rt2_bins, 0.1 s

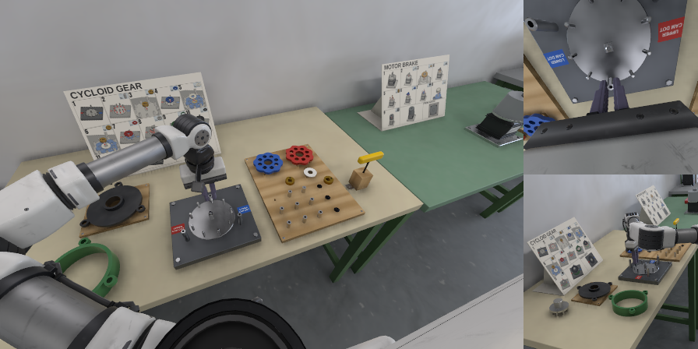R 667 -16 44, 0 0 -100, 0 100 0, 11. Base. Camera 246 -27 535, 66 -24 -72, -34 -94 0

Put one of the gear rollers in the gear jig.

0 128 128 126 128 128 128 198 128 128 128
